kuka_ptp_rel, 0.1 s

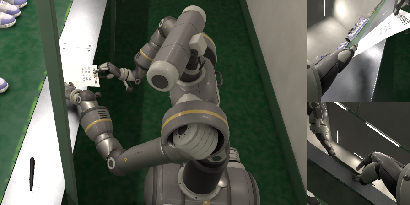R joints 51 74 -91 90 -100 -84 170, 542 -393 805, 94 22 -26, 26 6 96, 7, tips 13 26 104, 13 54 105, 5 37 62, -9 34 55, -18 33 50. L joints 62 -6 -60 76 8 -45 22, 647 -239 787, 29 -22 -93, -65 67 -36, 24, tips 47 -87 63, 23 -121 81, 4 -127 89, -15 -122 82, -33 -104 71. Torso joints 169. Camera 360 800 1910, -6 -69 -73, -99 -2 11

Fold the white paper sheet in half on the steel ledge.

R: PTP_REL {A1 0.07, A2 0.10, A3 0.09, A4 0.02, A5 0.00, A6 0.12, A7 0.10}
R: GRIP(8.8)
L: PTP_REL {A1 -0.02, A2 0.01, A3 0.00, A4 0.07, A5 -0.03, A6 -0.04, A7 0.01}
L: GRIP(25.0)
